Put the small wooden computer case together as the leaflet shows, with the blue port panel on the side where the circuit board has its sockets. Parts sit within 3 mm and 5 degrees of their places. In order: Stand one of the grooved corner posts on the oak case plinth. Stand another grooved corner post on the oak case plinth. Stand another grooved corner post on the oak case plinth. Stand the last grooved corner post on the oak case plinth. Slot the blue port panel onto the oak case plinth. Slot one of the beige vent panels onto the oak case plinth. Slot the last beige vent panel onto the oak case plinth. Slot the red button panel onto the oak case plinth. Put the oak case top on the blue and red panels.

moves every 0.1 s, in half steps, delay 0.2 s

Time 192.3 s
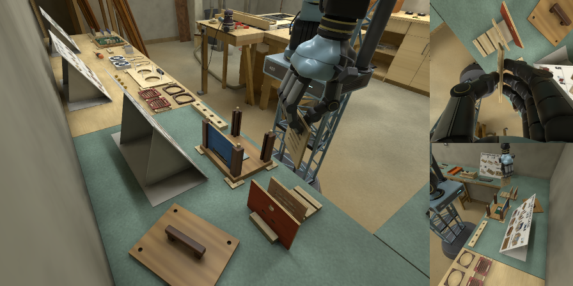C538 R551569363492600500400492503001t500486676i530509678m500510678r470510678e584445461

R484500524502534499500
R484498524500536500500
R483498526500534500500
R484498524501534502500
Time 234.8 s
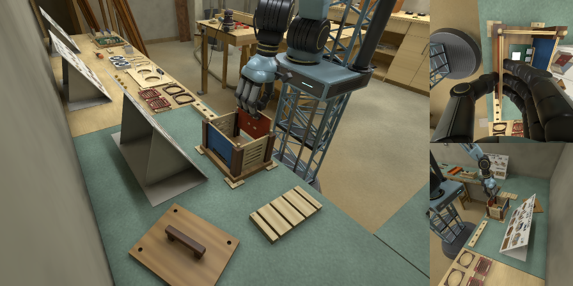C538 R535595416493600495415492448000t500486676i530508678m500509678r470511678e576438486

R500526500
R500524500
R500524500
R499522498
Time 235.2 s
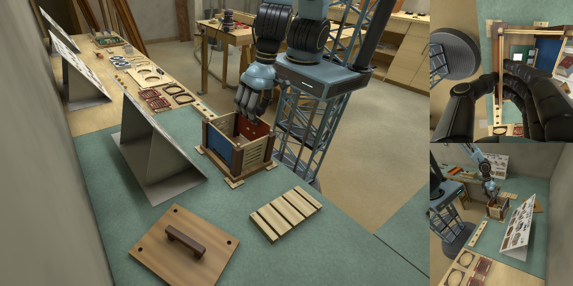C538 R535600416493600495415491448000t500486676i530508678m500509678r470511678e573439482

R499522498
R498518501
R498514501
R500512500
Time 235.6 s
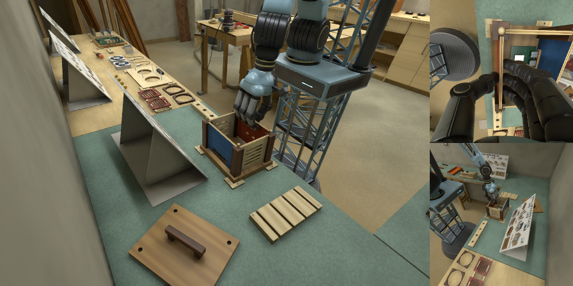C538 R535605415493600495415492448000t500486676i530508678m500509678r470511678e570441479

R500510500
R500506500
R501506502
Ri500490495m500489495r500494498
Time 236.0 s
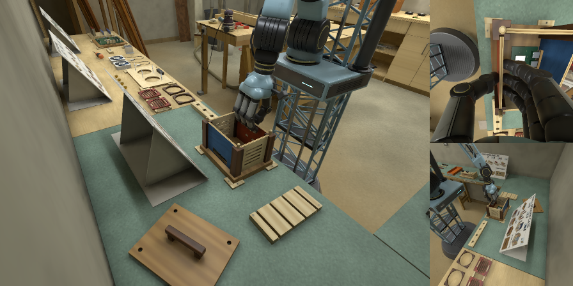C538 R535607415493600495415491448000t500486676i530508678m500509678r470511678e569442477

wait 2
Rt500507497i500495498m500494498r500497499
R500504500t500499500i500500501m500500501r500499500
R500502500i500501500m500501500r500501500
R500500500
Rt500500499i500501500m500501500r500501500
R500496500t500499500i500501500m500501500r500501500
